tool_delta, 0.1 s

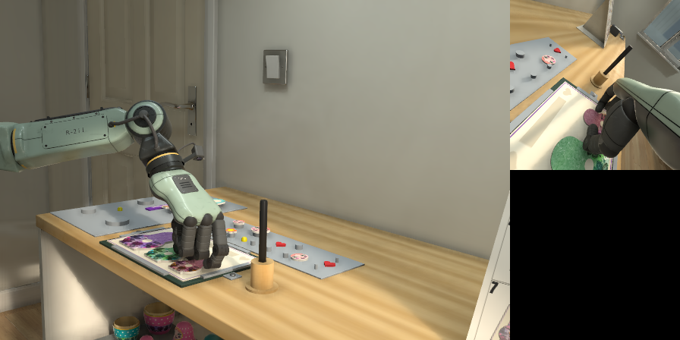R -88 332 913, 0 100 1, 65 0 -76, 18, tips 23 30 129, 23 81 131, 8 55 76, -14 52 67. Camera 1140, 0 18 98, 100 -3 0

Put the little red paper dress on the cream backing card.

R500500501500500500502t500498500i500501500m500500500r500500500
